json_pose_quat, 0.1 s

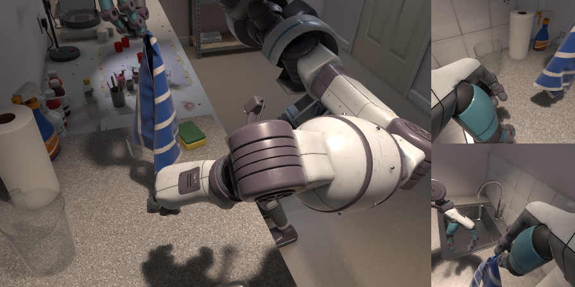R 604 476 585, -20 29 -94, 68 73 8, 0, tips 20 51 152, 31 65 155, 7 58 151. L 561 687 343, -20 -43 -88, -96 25 10, 48, tips 21 -24 153, 30 -92 155, 6 -92 155. Camera 650 1127 832, -22 -75 -63, -96 28 1
{"right": {"position": [0.604, 0.476, 0.585], "rotation": [0.146, -0.352, -0.919, -0.100], "gripper": 0.000, "thumb": [0.020, 0.051, 0.152], "index": [0.031, 0.065, 0.155], "middle": [0.007, 0.058, 0.151]}, "left": {"position": [0.561, 0.687, 0.343], "rotation": [0.222, 0.604, -0.757, 0.110], "gripper": 0.048, "thumb": [0.021, -0.024, 0.153], "index": [0.030, -0.092, 0.155], "middle": [0.006, -0.092, 0.155]}}

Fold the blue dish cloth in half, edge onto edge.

{"right": {"position": [0.605, 0.476, 0.579], "rotation": [0.150, -0.320, -0.931, -0.095], "thumb": [0.025, 0.081, 0.139], "index": [0.028, 0.042, 0.144], "middle": [0.007, 0.054, 0.149]}, "left": {"position": [0.584, 0.674, 0.343], "rotation": [0.279, 0.549, -0.777, 0.128]}}
